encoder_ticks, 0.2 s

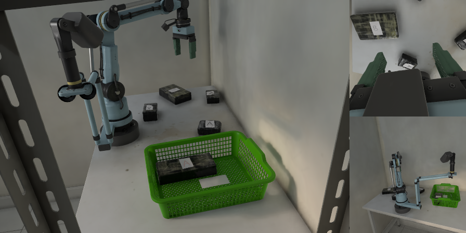R joints -35 9 86 0 90 2, 321 222 258, 0 0 -100, 54 -84 0, 94. Camera 171 -1023 581, 5 89 -45, 99 -10 -9
1655,2155,3031,2050,3073,2071,94

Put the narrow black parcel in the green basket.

1677,2199,3109,2049,3074,1935,94
